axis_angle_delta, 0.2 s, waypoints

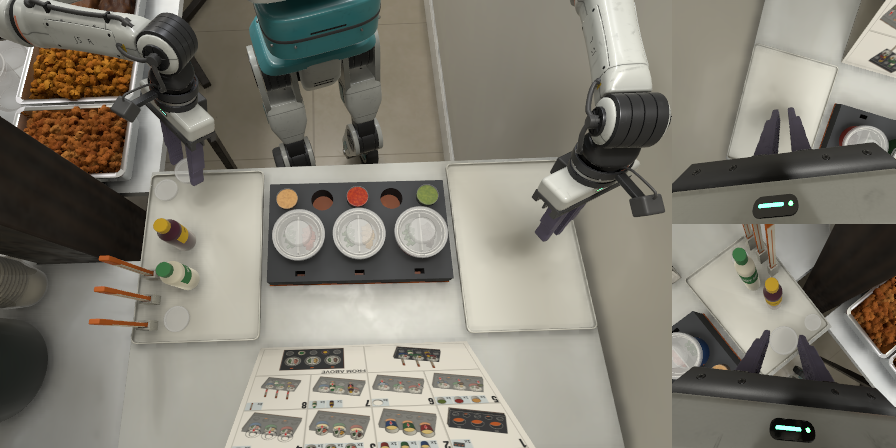R 373 -356 160, 17 -31 -93, -88 -47 0, 52. L 694 240 167, 26 4 -97, 15 -99 0, 16. Camera 762 -165 807, -29 7 -96, 30 95 -2

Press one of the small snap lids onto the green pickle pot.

right position: -0.7 5.3 -0.8; rotation: 0.10 0.07 0.99 6.6; gripper: 4.7
left position: 0.0 0.0 0.0
